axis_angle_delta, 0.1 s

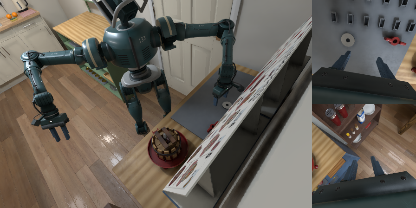R 407 -469 1059, 49 -6 -87, -13 -99 0, 40. L 404 391 946, 0 0 -100, 40 -92 0, 77. Base. Camera 924 -14 1701, -64 5 -76, 26 95 -16

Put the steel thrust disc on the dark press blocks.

right position: 0.0 0.0 0.0; rotation: -0.66 0.53 -0.53 0.1
left position: -0.9 3.8 -1.5; rotation: 0.62 0.33 0.71 0.7
base: 0.0 0.0 0.0
